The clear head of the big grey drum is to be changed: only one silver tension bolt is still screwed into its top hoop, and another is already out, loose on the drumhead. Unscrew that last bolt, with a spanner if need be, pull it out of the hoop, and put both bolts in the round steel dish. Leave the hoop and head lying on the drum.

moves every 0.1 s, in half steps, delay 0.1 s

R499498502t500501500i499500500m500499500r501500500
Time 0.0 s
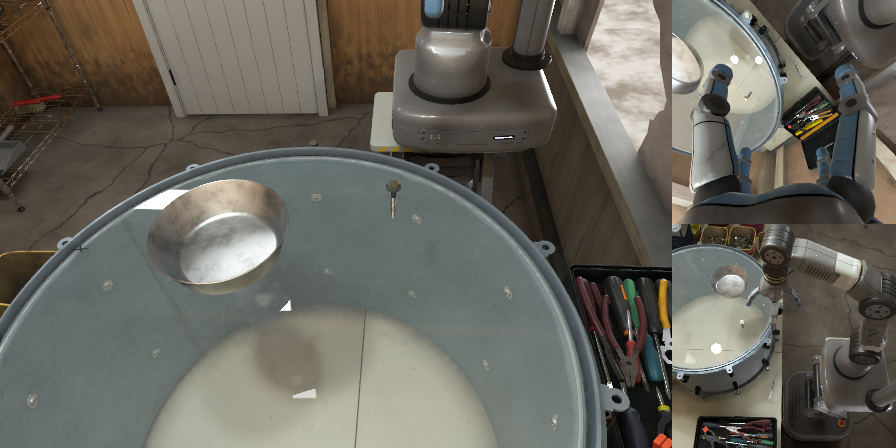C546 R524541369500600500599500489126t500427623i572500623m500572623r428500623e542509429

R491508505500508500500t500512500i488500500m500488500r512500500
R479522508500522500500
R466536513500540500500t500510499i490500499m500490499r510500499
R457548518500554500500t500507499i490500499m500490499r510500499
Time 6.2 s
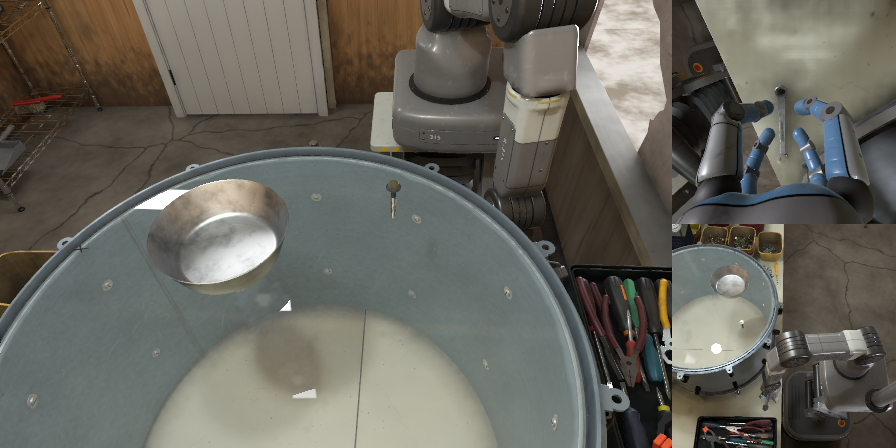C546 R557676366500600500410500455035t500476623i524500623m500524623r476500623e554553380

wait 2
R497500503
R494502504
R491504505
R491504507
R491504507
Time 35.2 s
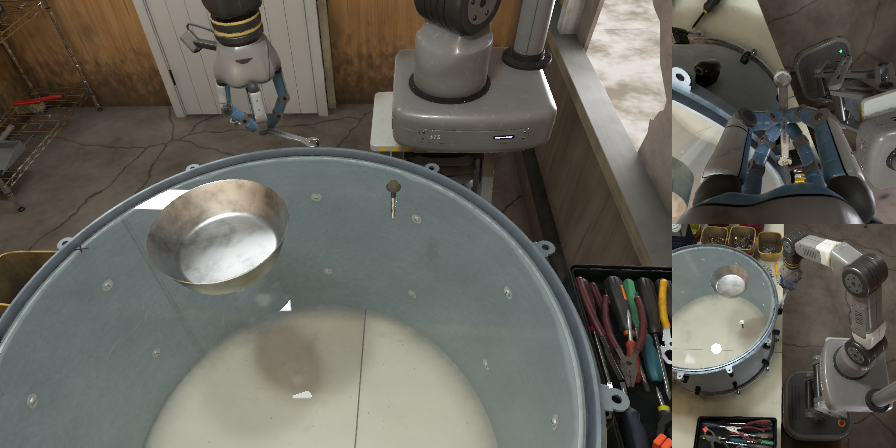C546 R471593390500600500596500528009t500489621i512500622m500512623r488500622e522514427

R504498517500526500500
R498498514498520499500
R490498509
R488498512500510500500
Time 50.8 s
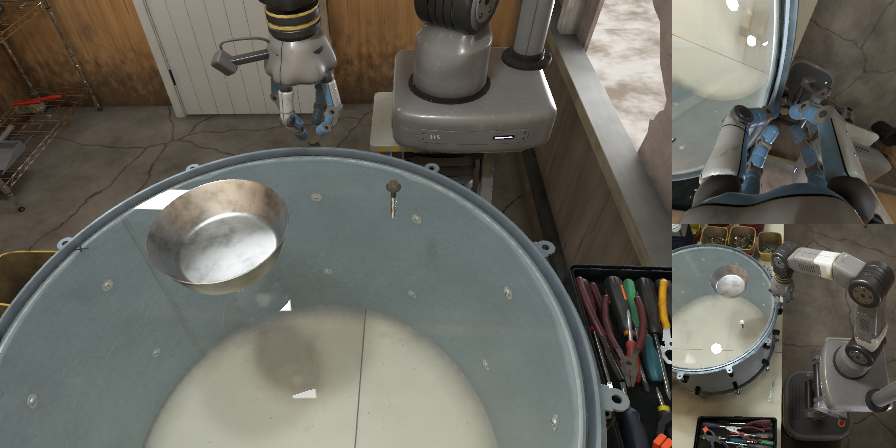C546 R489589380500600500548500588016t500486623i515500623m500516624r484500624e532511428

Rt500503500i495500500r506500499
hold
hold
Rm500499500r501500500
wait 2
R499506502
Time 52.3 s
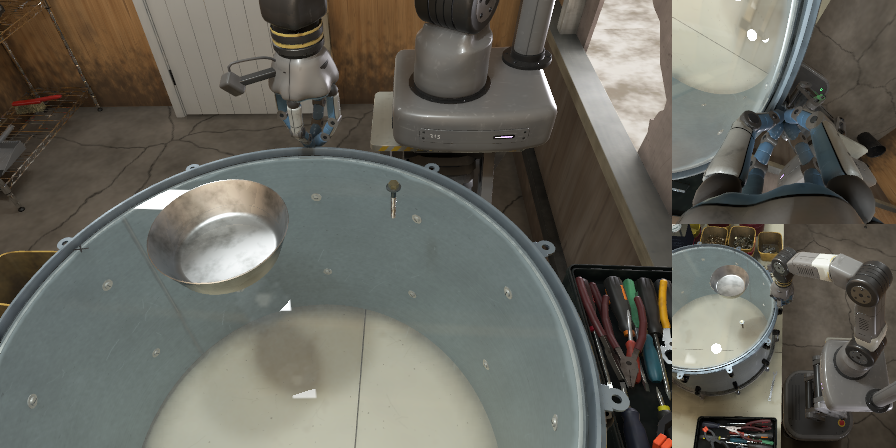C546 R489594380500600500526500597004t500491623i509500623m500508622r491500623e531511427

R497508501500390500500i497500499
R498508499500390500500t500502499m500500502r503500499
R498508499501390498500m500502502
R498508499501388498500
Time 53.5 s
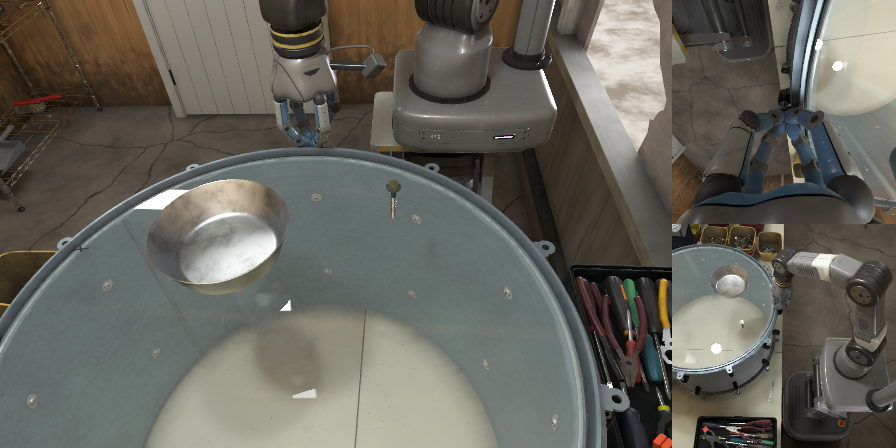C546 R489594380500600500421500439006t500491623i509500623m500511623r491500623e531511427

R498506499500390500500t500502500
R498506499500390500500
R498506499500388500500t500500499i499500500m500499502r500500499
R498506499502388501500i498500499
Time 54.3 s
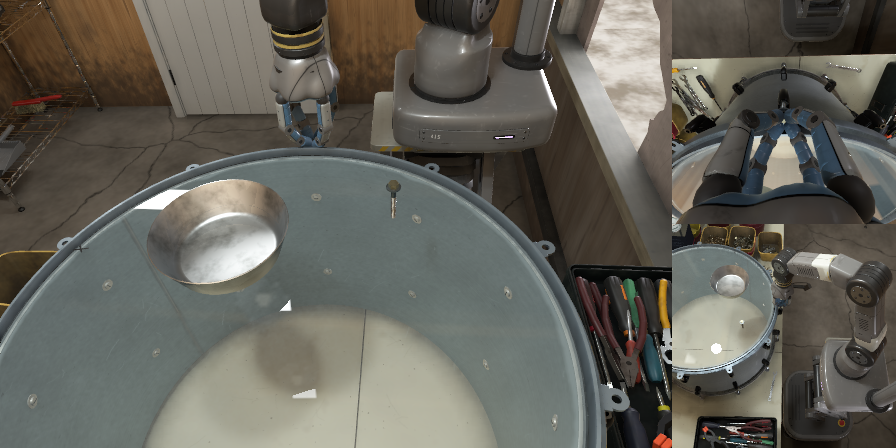C546 R489594380500600500569500427005t500491623i509500623m500509625r491500623e531511427

R497504501500388500500
R498506499500390500500t500501500i499500500m500499497
R498506499500390500500t500501501m500501498
R498506499500388500500i498500499m500501498
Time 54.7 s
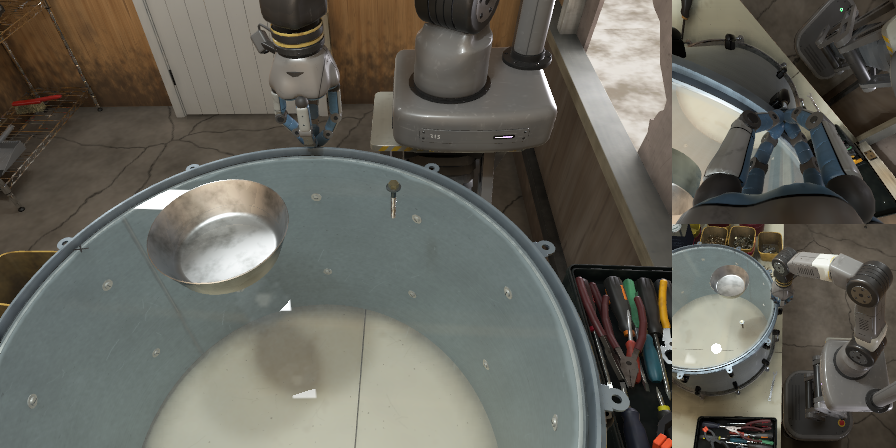C546 R489594380500600500600500502005t500491623i509500624m500510624r492500623e531511427

R497506501500396500500i497500499m500498497
R499506502500436500500t500502499i495500498m500496497r501500499
R499504502t500503498i494500498m500493498
R499504502500496500500
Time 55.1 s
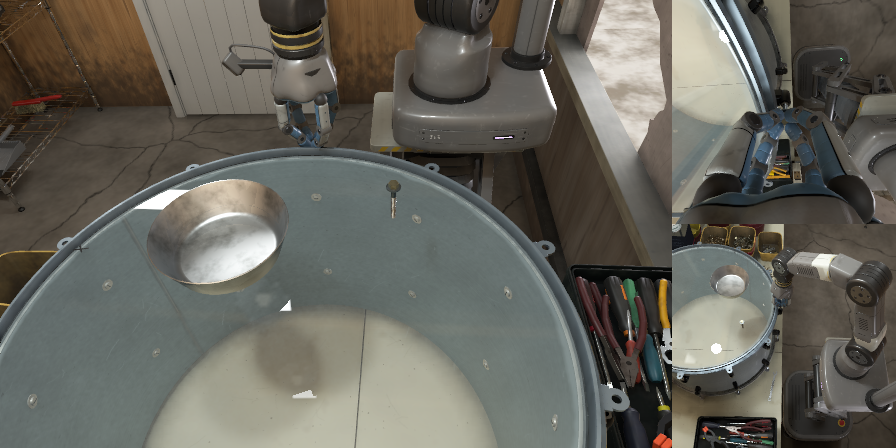C546 R489594380500600500582500558006t500491624i510500624m500511622r490500624e531511427

hold
R499502502t500501499i498500499m500497500
R500496500t500502498i498500498m500496500r504500499
R500490500t500503497i497500497m500494499r506500498
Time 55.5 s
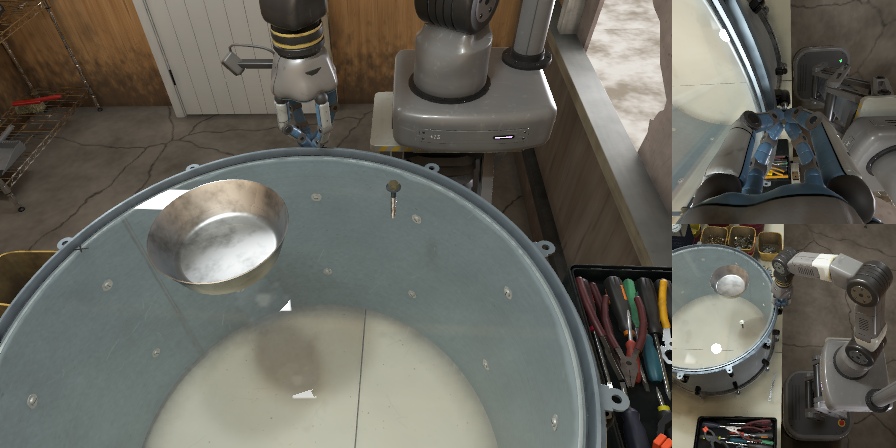C546 R489594380500600500581500558007t500490624i510500624m500510624r490500624e531511427

R497492501t500504497i495500496m500492498r507500498
Rt500502499i497500498m500492497r503500499
R499498502t500500501i499500501m500496498r500500499
Ri500500501m500497497r499500500
Rm500500499
hold
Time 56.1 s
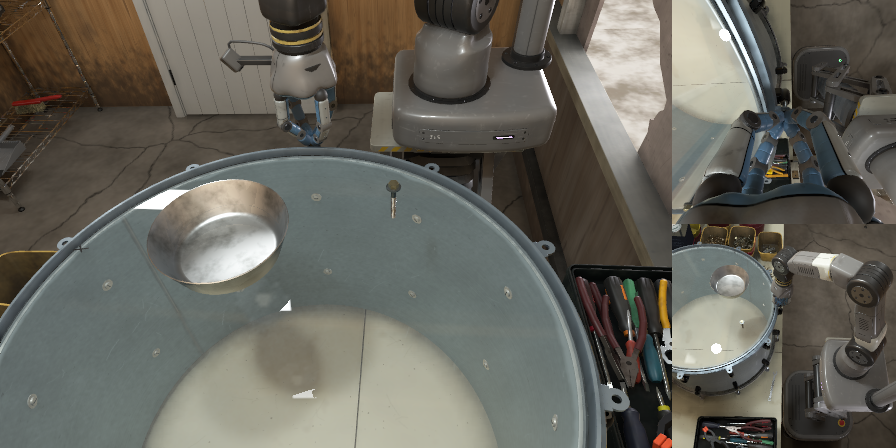C546 R489593380500600500581500558003t500491623i509500623m500508624r491500623e531511428

Rm500500499
hold
R499498502500502500500m500500499
R499498502500534500500m500500501
R502498501500578500500m500500501
R504498502500602500500
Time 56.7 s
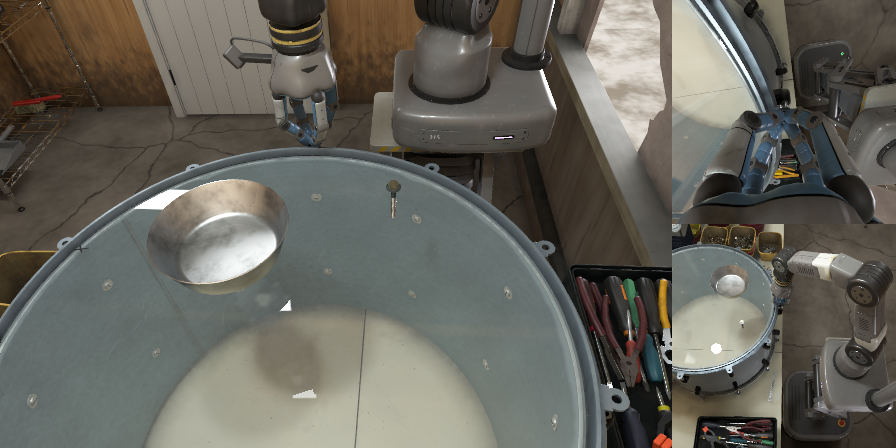C546 R489593380500600500591500542004t500491623i509500623m500509624r491500624e531511428

R502498501500608500500
R499498502500608500500m500499499
R499498502500608500500
R499498502500610500500
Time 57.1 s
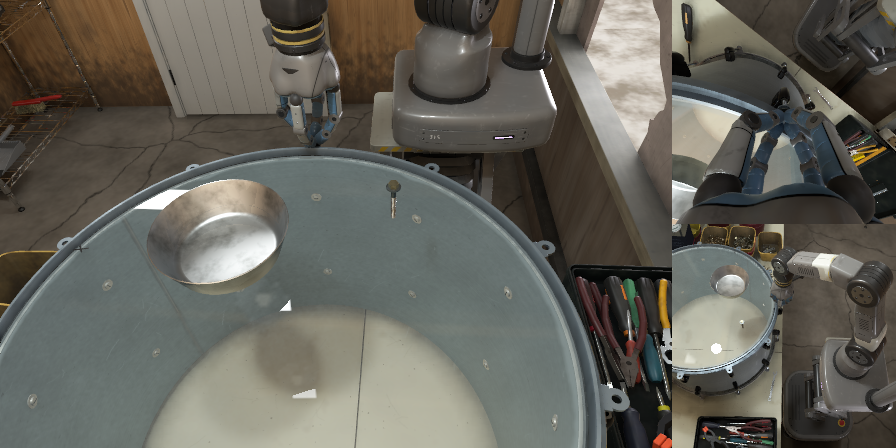C546 R489593380500600500593500462004t500491623i509500623m500509624r491500624e532511428

R499498502500610500500
R499498502498610499500
R499498502498608499500
R499498502500608500500
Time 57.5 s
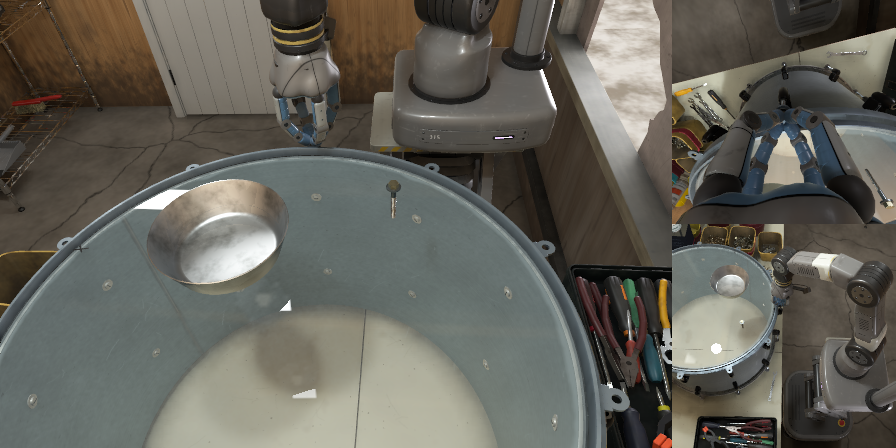C546 R489593380500600500534500406004t500491623i509500623m500509623r491500624e532511428

R499500502500610500500
R500500500500610500500
R499498502500610500500
R499498502500610500500
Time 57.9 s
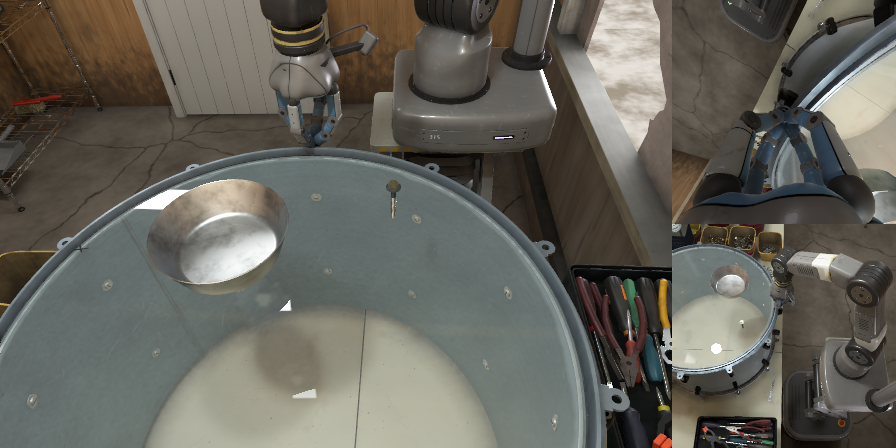C546 R489593380500600500453500412004t500491623i509500623m500509623r491500624e532511427

R499498502500608500500
R501498503498608499500
R501498503498610499500
R499498502500610500500
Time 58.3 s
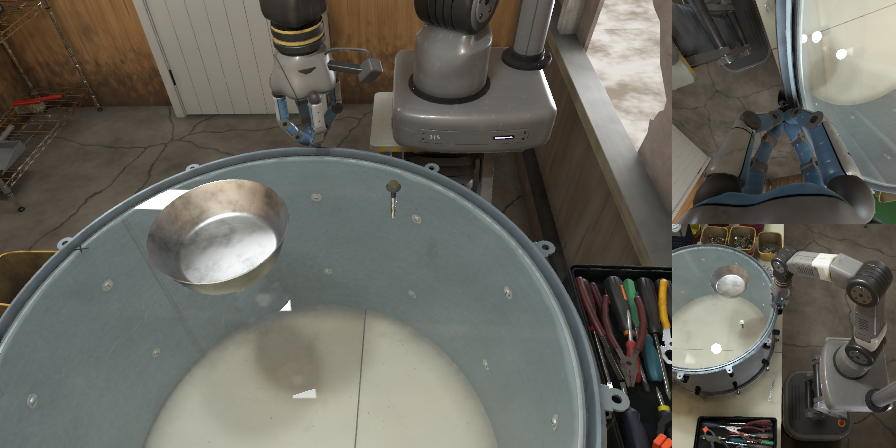C546 R490593380500600500403500475004t500491623i509500623m500509623r491500624e531511427

R499498502500610500500
R499498502500608500500
R499498502500608500500
R499498502500610500500
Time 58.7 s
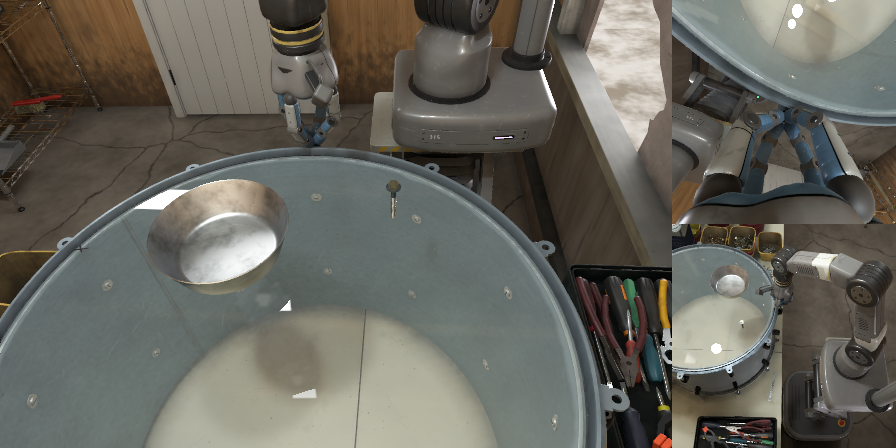C546 R489593380500600500416500555004t500491623i509500623m500509623r491500624e531511427

R499498502500610500500
R499498502500608500500
R501498503500610500500
R502500501500610500500
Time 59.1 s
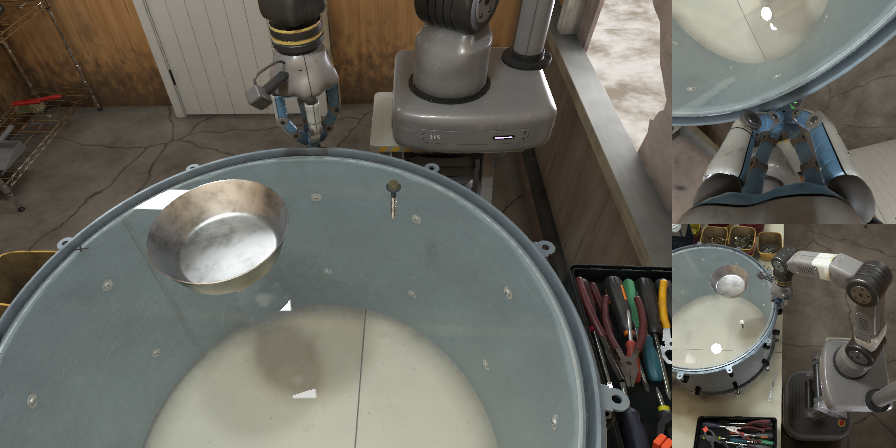C546 R489593380501600500484500599004t500491623i509500623m500509623r491500624e531511427

R500502500499608502500
R499502502499576502500
R499500502500532500500
hold
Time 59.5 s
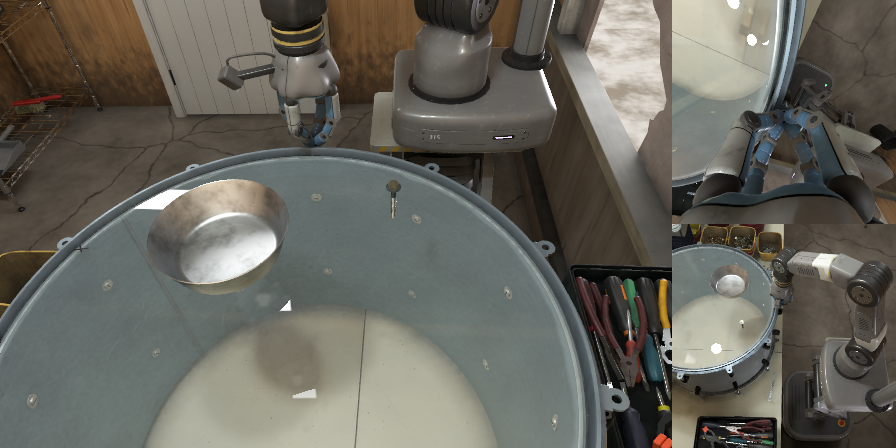C546 R489593380500600500548500588004t500491623i509500623m500509623r491500624e532511428

Ri498500500m500499500
hold
R501504503m500498500
R501512503500498500500i498500499
R499512502500466500500
R500512500501422498500i501500500m500501500
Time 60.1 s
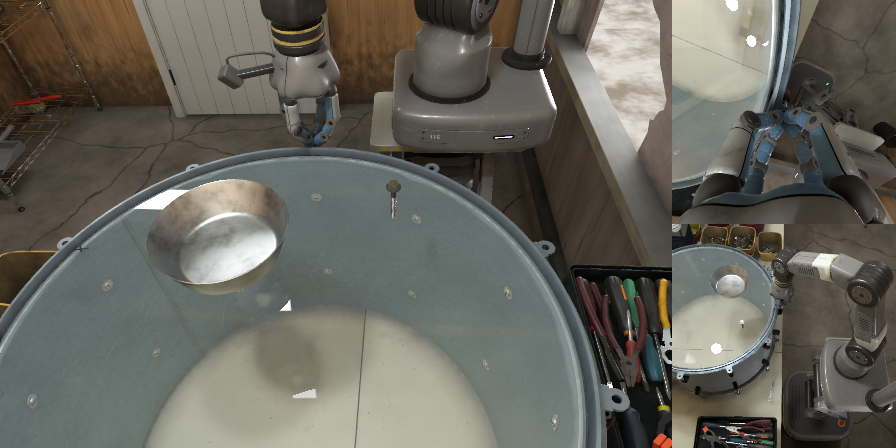C546 R489593380500600500548501588003t500491623i508500623m500508623r491500624e531511427

R500512500501396498500
R500512500501390498500m500503501
R501510498500388500500m500503502
R501510498500388500500i501500503m500504503r502500499
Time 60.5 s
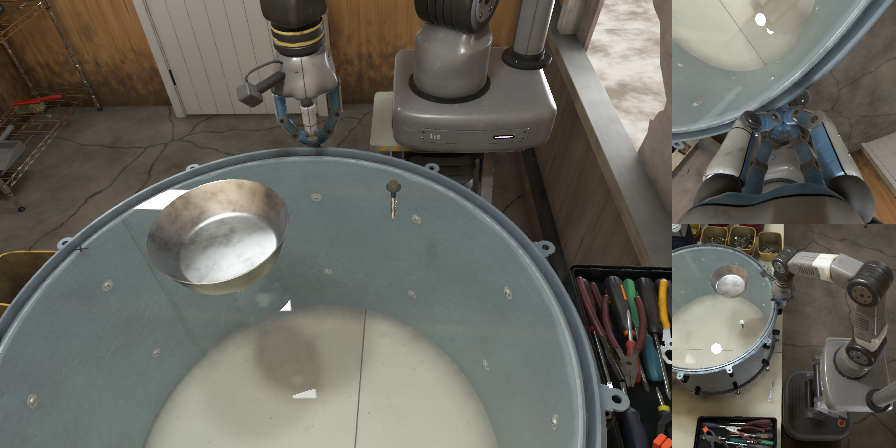C546 R489593380500600500481500598003t500492623i508500622m500508622r491500624e531511427

R500510500501388498500i501500503m500502502r503500498
R500510500503390499500i501500501m500497499r501500499
R502510501503390499500i503500502r502500499
R502510501501388498500i505500502m500497498r503500499
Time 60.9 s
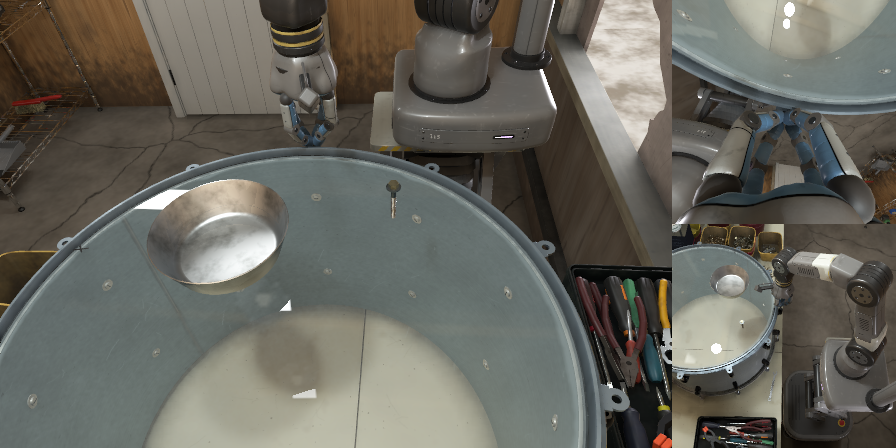C546 R489593380499600500415500552006t500491623i506500622m500511625r490500623e531511427

R502510501501388498500i507500504m500496498r504500499
R502510501501388498500i509500505m500495497r505500499
R500510500503390499500i510500505m500494496r506500498
R500508500502390501500m500493496r506500498
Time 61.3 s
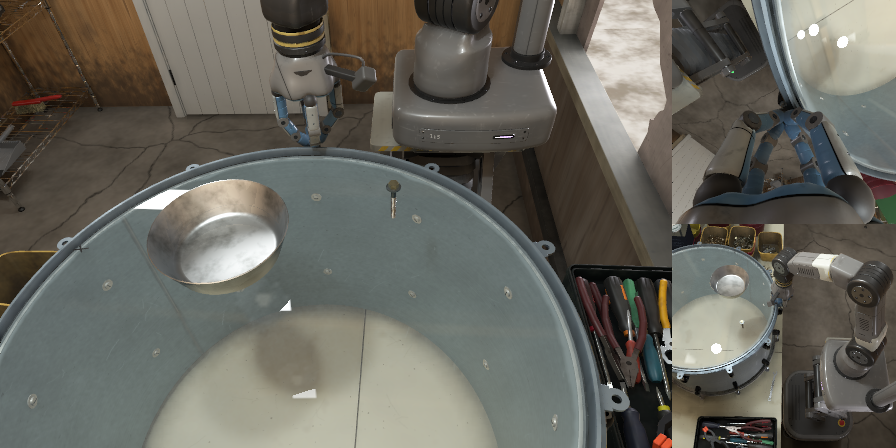C546 R490594380500600500404500471005t500491623i510500624m500509624r491500623e531511427

R501508498500388500500i497500498m500499500r499500500
R501508498501388498500i493500496m500500501r499500500
R501508498501388498500i494500497m500500502
R501506498500388500500t500502499i496500498
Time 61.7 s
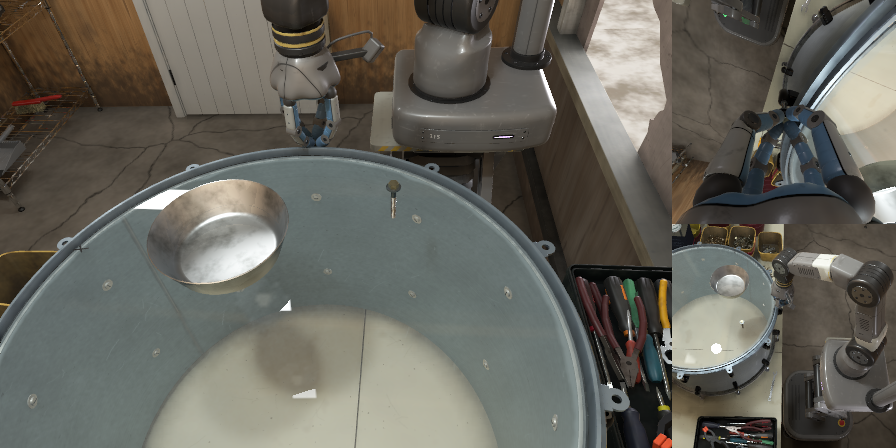C546 R489594380499600500456500410004t500491623i511500624m500509623r491500623e531511427

R501506498500390500500i495500498r501500500
R500508500503390499500t500503499i493500498r503500500
R500508500503388499500t500504499i492500497m500500499r505500500
R500506500500388500500t500501499i499500499r502500499
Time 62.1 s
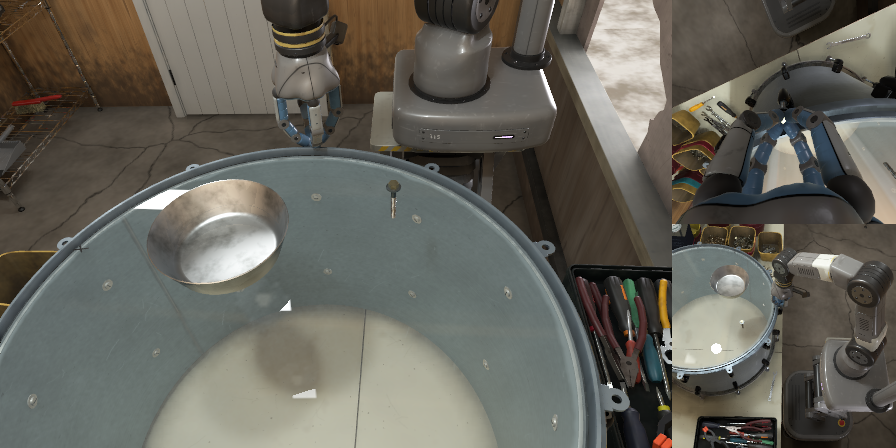C546 R489594380499600500537500407005t500491624i510500624m500509625r490500624e531511427

R498506499500388500500t500502499i498500498m500498497r505500497
R499506497500388500500t500504498m500496497r506500496
R501504498500388500500t500506497i496500497m500494495r507500495
R503504499500388500500t500507497i493500497m500491495
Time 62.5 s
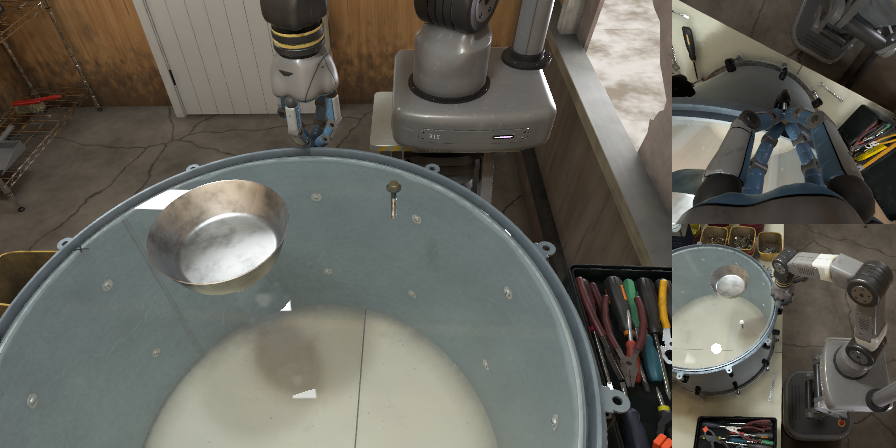C546 R489594380499600499594500465008t500490624i511500624m500511624r492500623e531511427

R502504501503390499500t500508496i491500496m500489494
R501504503503390499500t500509496i488500496m500488495r504500499
R501498503500422500500
R499490502498468499500t500501499i496500499m500498501r499500502
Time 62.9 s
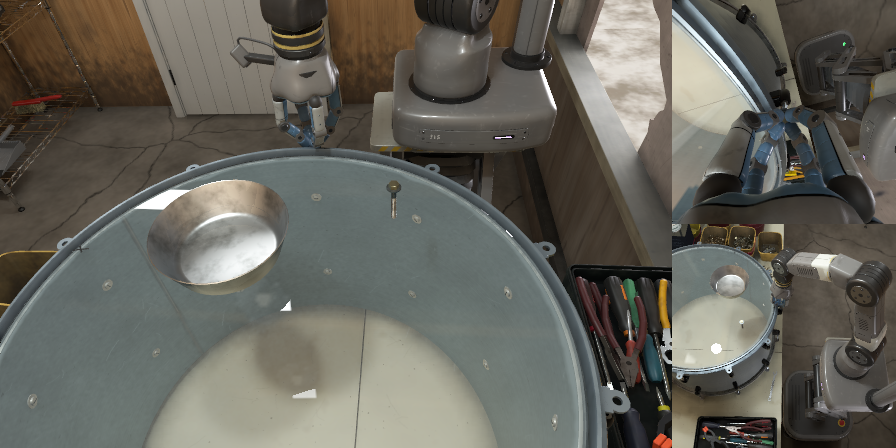C546 R489594380500600500589500546006t500491624i511500624m500510623r492500622e531511427

R500490500500524500500t500501499i495500498r498500503
R500494500500576500500i497500498r499500501
R500494500500602500500i499500499
R499500502500464500500m500500499
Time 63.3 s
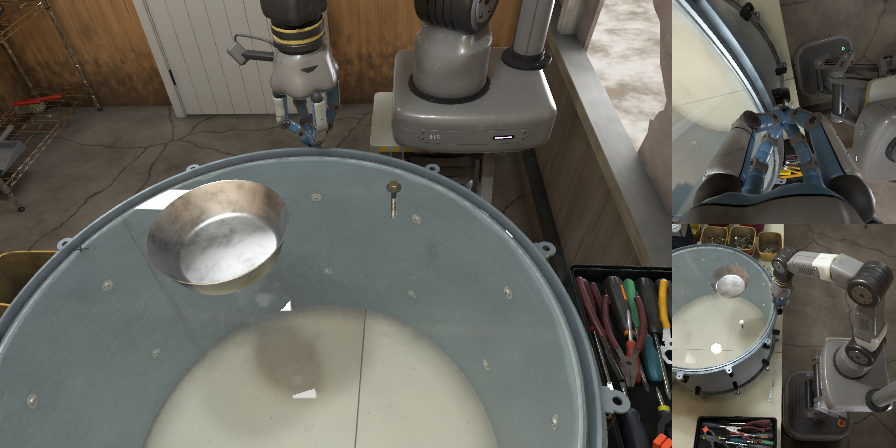C546 R490592380500600500594500533003t500492623i508500624m500509624r490500625e532511428

R499502502500418500500t500500501i500500499r501500499
Ri499500500
hold
Ri499500500
